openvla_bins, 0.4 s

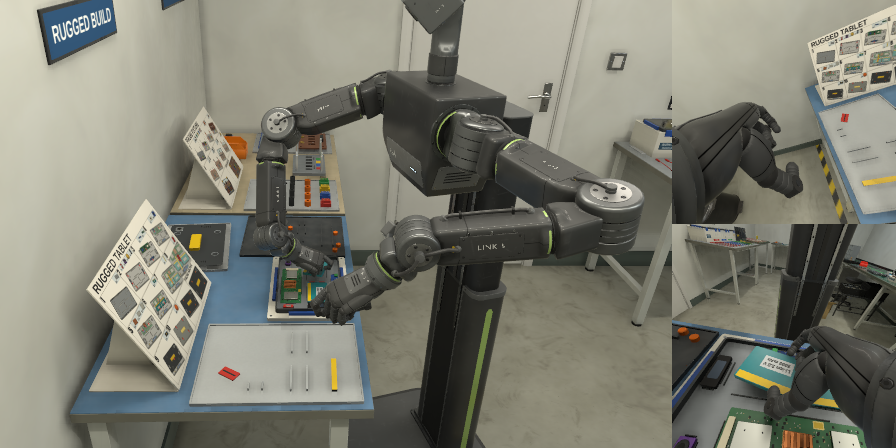R -60 125 1553, 7 53 85, 98 11 -15, 32, tips 14 10 93, 14 70 92, 6 38 52, -9 36 47, -18 35 43. L 7 155 944, -13 71 70, 95 -11 28, 30, tips 13 -10 91, 13 -69 91, 6 -36 62, -8 -34 56, -18 -32 50. Base. Camera 875, 3 -89 -46

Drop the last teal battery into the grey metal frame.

130 133 145 129 105 116 54 128 128 128 128 128 128 128 128 128 128 128 128 128 128 128 128 128 128 128 128 128 96 128 128 128 128 128 128 128 128 128 128 128 128 128 128 128 128 128 128
